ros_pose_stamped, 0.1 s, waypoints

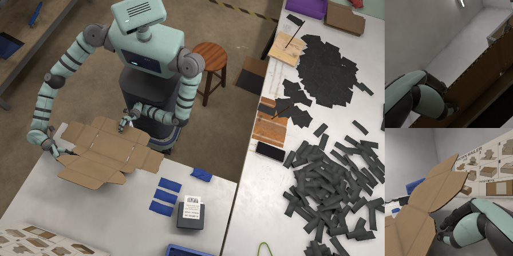R 610 -186 782, -27 85 -45, 86 42 28, 4, tips 13 31 105, 18 47 106, 4 48 106. L 397 -39 756, 96 -7 -27, -26 2 -96, 0, tips 12 -32 104, 17 -43 104, 4 -43 105. Base. Camera 819 379 1992, -42 -4 -91, -30 95 10
right_pose: {position: {x: 0.6105, y: -0.1862, z: 0.7823}, orientation: {x: -0.388, y: -0.758, z: -0.372, w: 0.368}}
right_gripper: {position: 0.0038}
right_thumb: {thumb_x: 0.0129, thumb_y: 0.0312, thumb_z: 0.1046}
right_index: {index_x: 0.0177, index_y: 0.0473, index_z: 0.1058}
right_middle: {middle_x: 0.0036, middle_y: 0.0478, middle_z: 0.1056}
left_pose: {position: {x: 0.3968, y: -0.0388, z: 0.7559}, orientation: {x: -0.541, y: 0.583, z: -0.444, w: 0.412}}
left_gripper: {position: 0.0000}
left_thumb: {thumb_x: 0.0123, thumb_y: -0.0324, thumb_z: 0.1041}
left_index: {index_x: 0.0173, index_y: -0.0426, index_z: 0.1041}
left_middle: {middle_x: 0.0042, middle_y: -0.0427, middle_z: 0.1053}
base: {forward: 0.0000, left: 0.0000, turn_left: 0.000}

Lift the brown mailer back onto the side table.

right_pose: {position: {x: 0.6081, y: -0.1485, z: 0.7852}, orientation: {x: -0.384, y: -0.766, z: -0.371, w: 0.358}}
right_gripper: {position: 0.0047}
right_thumb: {thumb_x: 0.0126, thumb_y: 0.0306, thumb_z: 0.1046}
right_middle: {middle_x: 0.0036, middle_y: 0.0482, middle_z: 0.1055}
left_pose: {position: {x: 0.3972, y: -0.0396, z: 0.7557}, orientation: {x: -0.542, y: 0.583, z: -0.443, w: 0.411}}
left_thumb: {thumb_x: 0.0161, thumb_y: -0.0574, thumb_z: 0.0921}
left_index: {index_x: 0.0166, index_y: -0.0330, index_z: 0.0998}
left_middle: {middle_x: 0.0042, middle_y: -0.0297, middle_z: 0.0973}
base: {forward: 0.0008, left: 0.0008, turn_left: 0.000}
